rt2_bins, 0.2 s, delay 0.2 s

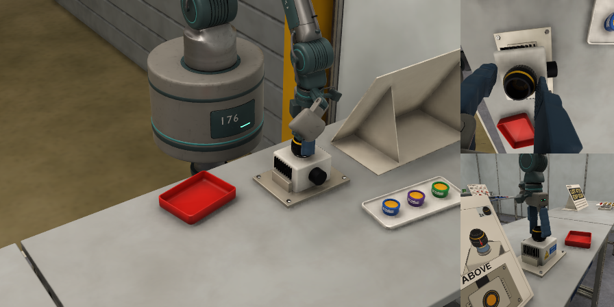R 511 4 115, 0 0 -100, 94 -33 0, 68. Base. Camera 1738 -910 1082, -73 42 -54, 50 86 -1

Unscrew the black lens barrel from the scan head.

0 126 125 128 128 128 99 62 128 128 128
